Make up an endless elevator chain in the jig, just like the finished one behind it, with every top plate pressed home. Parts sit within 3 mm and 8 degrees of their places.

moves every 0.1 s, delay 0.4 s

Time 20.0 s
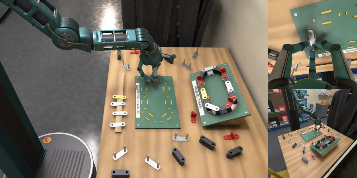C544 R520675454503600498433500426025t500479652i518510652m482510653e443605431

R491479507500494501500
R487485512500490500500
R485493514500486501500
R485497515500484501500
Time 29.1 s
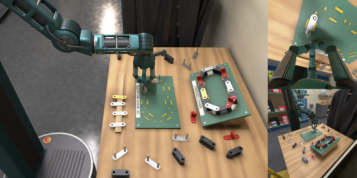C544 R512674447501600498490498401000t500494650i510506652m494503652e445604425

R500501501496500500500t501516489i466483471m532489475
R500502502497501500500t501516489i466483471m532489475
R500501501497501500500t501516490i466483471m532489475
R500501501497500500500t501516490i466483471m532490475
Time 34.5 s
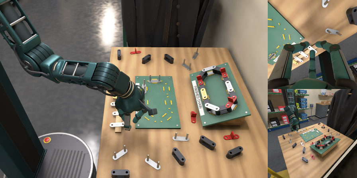C544 R497663380499600499405499468022t500481653i517510652m483510652e423614406

R499518490500503500500
R500517497
R500514500
R500511501
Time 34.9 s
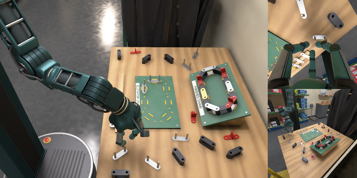C544 R494666366500600500401500485022t500481653i517510652m483510652e422613401

R500508501
R500507501
R500505500
R500504500
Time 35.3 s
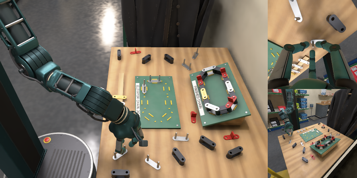C544 R493673364500600500401500487022t500481653i517510652m483510652e423613400

hold
hold
hold
Rt500505500i496497500m504498500
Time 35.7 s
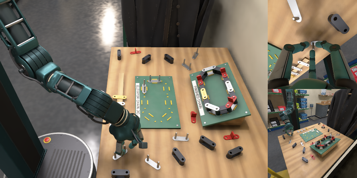C544 R493676364500600500401500487022t500481653i517510652m483510652e423613400

hold
Rt500505500i496497500m504498500
Rt500505500i495497500m504498500
Rt500505500i495497500m504498500
Rt500505500i495497500m504498500
Rt500505500i495497500m504497500
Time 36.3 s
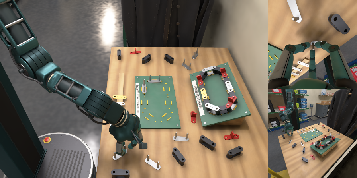C544 R493676364500600500401500487016t500484653i514508653m485509652e423613400

Rt500505500i499500500m501500500
Rt500509495i487493492m512493493
Rt500517488i476486481m523487482
Rt500523483i469482473m531482474
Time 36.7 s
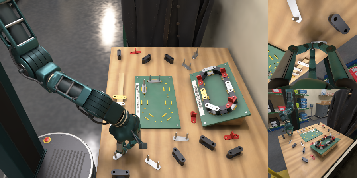C544 R493676364500600500401500487006t500490653i509505653m489506653e423613400

hold
Rt500520486m530483475
R500498500
R500495500
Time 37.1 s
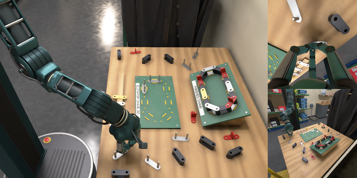C544 R493676364500600500401500487001t500494652i508504653m490506652e423613400

R500490501
R501485503500499500500
R503484510499497500500
R506488522499494500500
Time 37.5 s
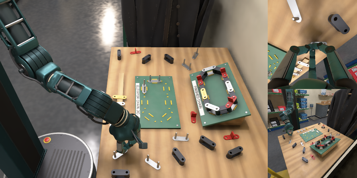C544 R493676364500600500401500487000t500495651i507504652m490506652e423613400

R508494532500490501500
R510498537500487501500t500519487i470484475m530484475
R511500537499485501500i470484475m530484475
R510500535499484500500i470484475m531484475
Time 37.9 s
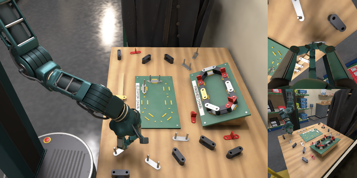C544 R494670366500600500401500485000t500495651i507504652m490506652e422613401

R509500532499484500500i470484475m531484475
R508500531500484501500i470485474m531484475
R509499530500485501500i469485474m531484475
R508499530499485501500i469485474m531484475
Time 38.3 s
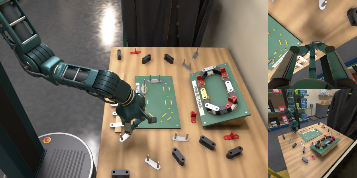C544 R498669381499600498405498467000t500495651i507504652m490506652e424614406

R509500531499484500500i470485475m531484475
R510499531500484500500i469485475m531484475
R511499532500485501500i469485475m531484475
R510499534499485501500t500518488i469485475m531484475
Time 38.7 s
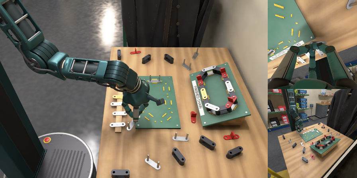C544 R502669394499600497416497446000t500495651i507504652m490506652e427613409

R509499534499485500500i469486475m531484475
R509500533500487500500i469486475m531484475
R509501528500490500500i469486475m531485475
R507503522500493500500i469486475m531485475
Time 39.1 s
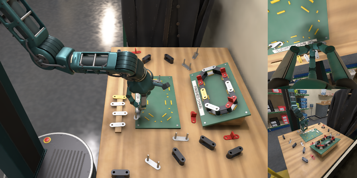C544 R507669407499600495431496428000t500495651i507504652m490506652e431612413

R505504516500495500500i469486475m531485475
R503505510i469486475m531485475
R502505505500499500500i469486475m532485474
R501504502i469486475m532485474
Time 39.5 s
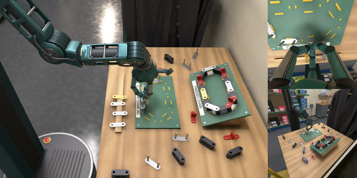C544 R511669421499600493446494416000t500495651i507504652m490506652e436609417

R500503501i469486475m532485474
Ri469487475m532485474
Ri469487475m532485474
Ri468487475m532485474
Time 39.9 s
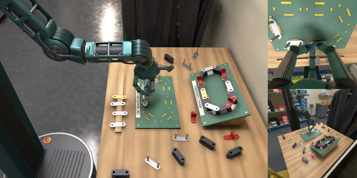C544 R513671426499600493450494414000t500495651i507504652m490506652e439608419

Ri468487475m532485474
Ri468487475m532485474
Ri468487475m532485474
Rt500517489i468487475m532485474
Ri468487475m532485474
R500500500500500501500i468487475m532485474
R500501500499499502500i468487474m532485473
R501502500499499503500i468487474m532485473
R500503500499499503500i468487474m532485473
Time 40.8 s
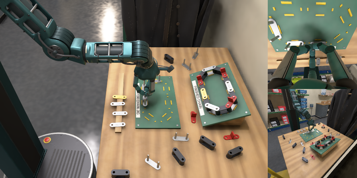C544 R513672426499600493450494414000t500495651i507504652m490506652e439608419

R500503500499499503500i468487474m532485473
R500502500499499502500i468487474m532485473
R500502500i468487474m532485473
R500503500i468487474m533485473
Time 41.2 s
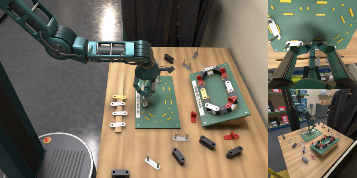C544 R513672426496600492451491413000t500495651i507504652m491505652e441607419

Ri468487474m533485473
R501502500t499516490i468487474m533485473
Ri468487474m533485473
Ri468487474m533485473
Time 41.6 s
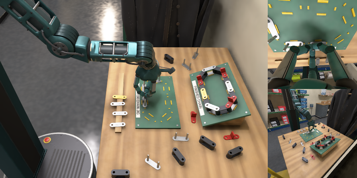C544 R513674426494599491452489413000t500495651i507504652m491505652e443605419

Ri467487474m533485473
Ri467487474m533485473
Ri467488474m533485473
Rt499516490i467488474m533485473
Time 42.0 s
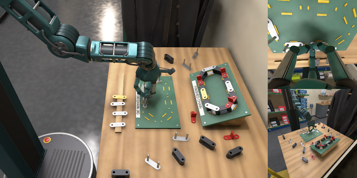C544 R513674426494599491452489413000t500495651i507504652m491505652e443605419

Rt499516490i467488474m533485473
Rt500508496i482493489m519492489
Rt500501500i499500500m501500500
Rt500499500i501500500m499500500
Rt500499499i501501499m499500499
Rt500498499i501501499m499500499
Rt500497499i502501499m499501499
Rt500490501i507504500m493504500
R499500500t500490501m492504500
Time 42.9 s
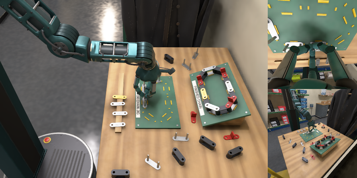C544 R513674426494599491452490413003t500493652i509505653m489507653e443605419

Rm495503501
Rt500497501m500500501
hold
Rm502499500
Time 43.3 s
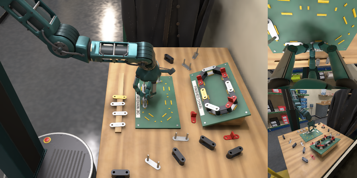C544 R513674426494599491452489413008t500491651i510506652m487507652e443605419

hold
hold
R500497499
R500492499
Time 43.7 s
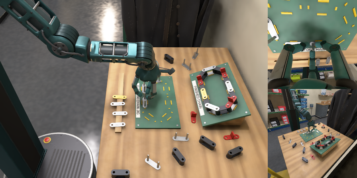C544 R513674426494599491452489413022t500481652i516509652m482510653e443605419

R500486500
R500482499
R500479492500501500500
R500479482500503500500
R500485471500507500500
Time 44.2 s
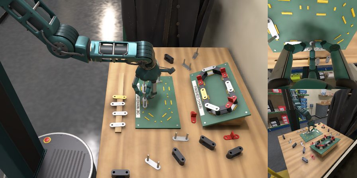C544 R513673426494599491452490413022t500481653i516510652m483510653e443605419

R501493462501510499500
R502498457501512499500
R502499457501513499500
R501500457501515498500
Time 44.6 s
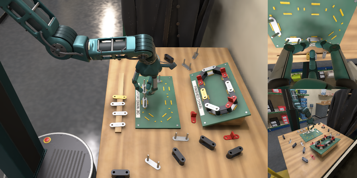C544 R513664423494599491450490414022t500481652i516510652m483510653e442606418

R500501458501516498500
R499501459501515498500
R500499458501515498500
R500499458501515498500
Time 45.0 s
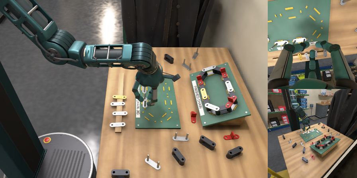C544 R513662405494600494436492423022t500481652i516510652m483510653e441606410

R500499459501516498500
R500501459500515498500
R501501457500514499500
R501502458501512499500
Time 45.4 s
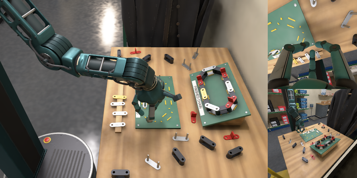C544 R513663387496600497420495440022t500481653i517510652m483510653e440605403

R501505461501510499500
R501512471500506499500
R501517482499503499500
R501519491
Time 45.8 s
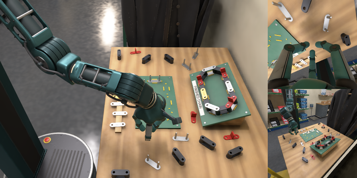C544 R513663369498600499409498459022t500481652i517510652m483510653e440602395

R501517496
R501515499
R501512500
R500509501
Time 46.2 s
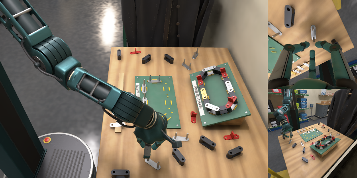C544 R513668356499600500405500469022t500481652i517510652m483510653e443596387

R500506501
R500505500
R500503500
hold
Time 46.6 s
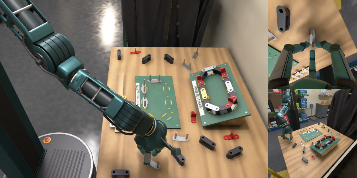C544 R513674355499600500405499469022t500481652i517510652m483510653e446592385

hold
R500500500
hold
hold
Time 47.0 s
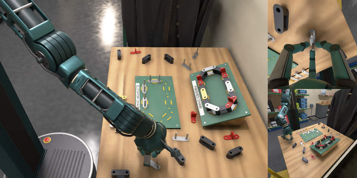C544 R513676355500600500405500469022t500481652i517510652m483510653e447590384

Rt500503500i498499501m503498500
Rt500505500i496498501m505497500
Rt500505500i496498500m505497500
Rt500505500i495497500m505497500
Rt500505500i495497500m505497500
Rt500505500i495497500m505497500
Rt500505500i494497499m506497499
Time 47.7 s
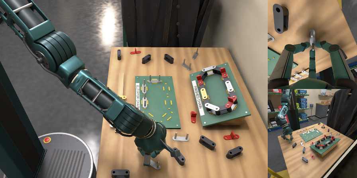C544 R513676355500600500405500469017t500484653i515509653m485508653e447590384

Rt500505500i499499499m501499499
Rt500505497i491495495m509495495
Rt500514491i479488486m521488486
Rt500522484i470483475m530483475
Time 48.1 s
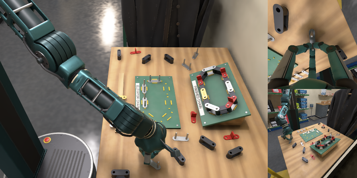C544 R513676355500600500405500469005t500490653i510506653m490506653e447590384

Rt500523484i468482473m532482473
hold
Rt500521486
Ri469482474
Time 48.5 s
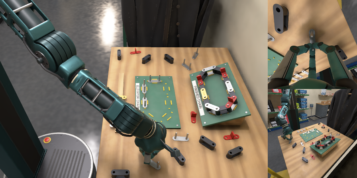C544 R513676355500600500405500469002t500493652i509505653m492505653e447590384

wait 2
R500497500
R500493501
R500488504
R499484508500501500500
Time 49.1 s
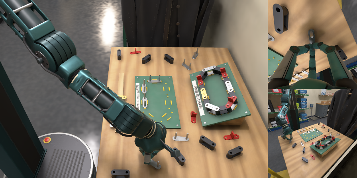C544 R513676355500600500405500469000t500494651i509505653m492504653e447590384

R498486518500502500500
R497491529500502501500
R498496538499503501500i468483473m532483473
R498498544499504501500t500520486i468483473m532483473
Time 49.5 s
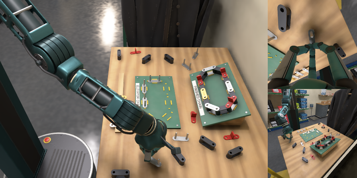C544 R513673356500600500405500469000t500494651i509505653m492504653e445593386

R498500545499504501500i468483473m532483473
R499500544499505501500i468483473m532484473
R500500544500505502500i468483473m532484473
R500499543500504502500i468483473m532484473
